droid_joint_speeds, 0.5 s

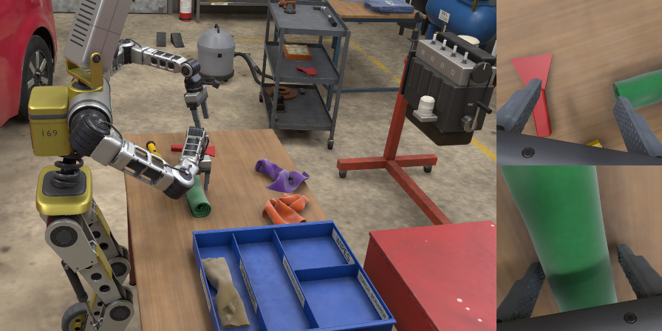R joints 54 2 -75 81 53 -96 -17, 391 60 25, -1 1 -100, 100 0 -1, 80. L joints 90 69 -91 109 87 -74 12, 455 293 182, 23 -13 -97, -49 -87 0, 80. Torso joints 434. Base. Camera 96 -1705 1130, 24 84 -49, 97 -23 7

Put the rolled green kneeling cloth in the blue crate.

[-0.01, -0.01, -0.03, -0.01, -0.04, 0.02, 0.01, 0.38, 0.00, 0.00, 0.00, 0.00, 0.00, 0.00, 0.00, 0.28, 0.000, 0.000, 0.000, 0.000]
